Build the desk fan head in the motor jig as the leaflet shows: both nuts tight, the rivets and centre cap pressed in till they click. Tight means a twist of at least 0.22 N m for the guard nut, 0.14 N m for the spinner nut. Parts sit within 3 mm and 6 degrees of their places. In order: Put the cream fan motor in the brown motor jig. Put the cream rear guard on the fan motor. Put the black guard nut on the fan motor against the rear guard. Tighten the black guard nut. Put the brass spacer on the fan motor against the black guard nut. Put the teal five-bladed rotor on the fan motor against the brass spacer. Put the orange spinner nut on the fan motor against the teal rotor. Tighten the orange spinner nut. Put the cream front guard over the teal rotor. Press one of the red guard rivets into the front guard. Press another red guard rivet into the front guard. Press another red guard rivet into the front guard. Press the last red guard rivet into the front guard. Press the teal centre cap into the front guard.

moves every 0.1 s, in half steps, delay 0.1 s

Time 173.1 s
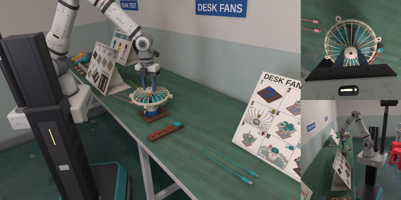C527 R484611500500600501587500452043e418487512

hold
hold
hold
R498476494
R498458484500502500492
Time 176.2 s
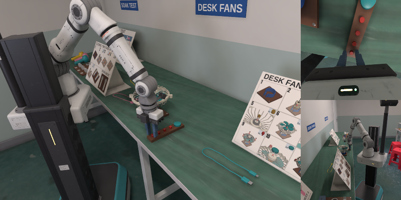C527 R483642448500600500578500438026e433511480

R500498500500500500474
hold
hold
hold
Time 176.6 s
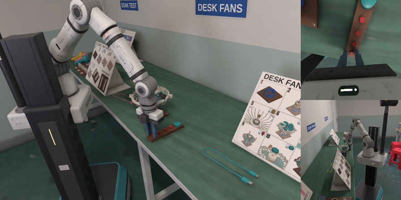C527 R483642448500600500578500438019e433511480

hold
hold
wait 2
R498472505500496500500
R495444510500492500500
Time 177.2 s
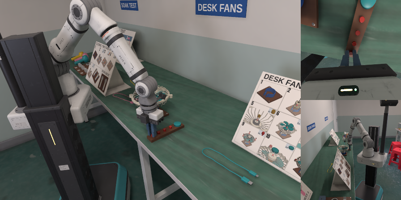C527 R483642448500600500578500438011e433511480

R491426522500478500500
R487430530500462500500
R484434540501446502500
R481436549501438502500
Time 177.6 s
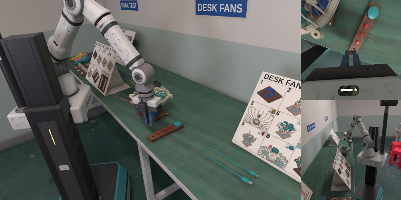C527 R481628453500600500589500454011e427502485

R480434556500432500500
R480434556500430500500
R478438557502428499500
R475446562503430501500
